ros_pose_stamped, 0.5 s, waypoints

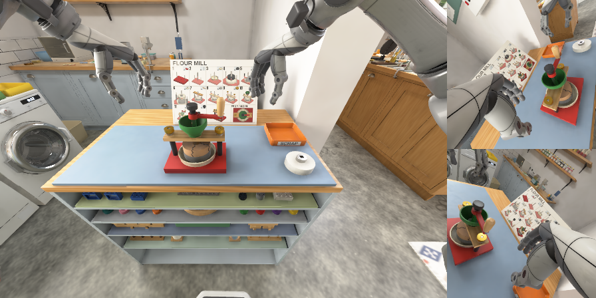R 552 -104 238, 1 0 -100, 85 52 1, 49, tips 13 19 134, 25 84 135, 6 85 135, -11 87 131. L 531 248 247, 0 0 -100, -81 59 0, 49, tips 14 -21 134, 24 -85 135, 6 -87 135, -11 -89 131. Camera 140 2 384, 77 1 -63, 2 -100 0
right_pose: {position: {x: 0.5524, y: -0.1038, z: 0.2385}, orientation: {x: 0.488, y: 0.873, z: 0.000, w: 0.005}}
right_gripper: {position: 0.0486}
right_thumb: {thumb_x: 0.0135, thumb_y: 0.0194, thumb_z: 0.1339}
right_index: {index_x: 0.0247, index_y: 0.0836, index_z: 0.1353}
right_middle: {middle_x: 0.0064, middle_y: 0.0848, middle_z: 0.1352}
right_ring: {ring_x: -0.0113, ring_y: 0.0867, ring_z: 0.1313}
left_pose: {position: {x: 0.5310, y: 0.2482, z: 0.2468}, orientation: {x: -0.453, y: 0.892, z: 0.001, w: 0.001}}
left_gripper: {position: 0.0491}
left_thumb: {thumb_x: 0.0137, thumb_y: -0.0207, thumb_z: 0.1338}
left_index: {index_x: 0.0245, index_y: -0.0852, index_z: 0.1355}
left_middle: {middle_x: 0.0064, middle_y: -0.0869, middle_z: 0.1352}
left_ring: {ring_x: -0.0112, ring_y: -0.0891, ring_z: 0.1313}

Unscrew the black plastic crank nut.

right_pose: {position: {x: 0.5404, y: -0.1001, z: 0.2427}, orientation: {x: 0.461, y: 0.887, z: 0.003, w: 0.001}}
right_gripper: {position: 0.0533}
right_thumb: {thumb_x: 0.0126, thumb_y: 0.0162, thumb_z: 0.1337}
right_index: {index_x: 0.0247, index_y: 0.0854, index_z: 0.1353}
right_middle: {middle_x: 0.0064, middle_y: 0.0865, middle_z: 0.1354}
right_ring: {ring_x: -0.0113, ring_y: 0.0861, ring_z: 0.1313}
left_pose: {position: {x: 0.5304, y: 0.2296, z: 0.2517}, orientation: {x: -0.424, y: 0.906, z: 0.000, w: -0.001}}
left_gripper: {position: 0.0587}
left_thumb: {thumb_x: 0.0123, thumb_y: -0.0130, thumb_z: 0.1342}
left_index: {index_x: 0.0244, index_y: -0.0881, index_z: 0.1354}
left_middle: {middle_x: 0.0064, middle_y: -0.0879, middle_z: 0.1353}
left_ring: {ring_x: -0.0113, ring_y: -0.0889, ring_z: 0.1313}
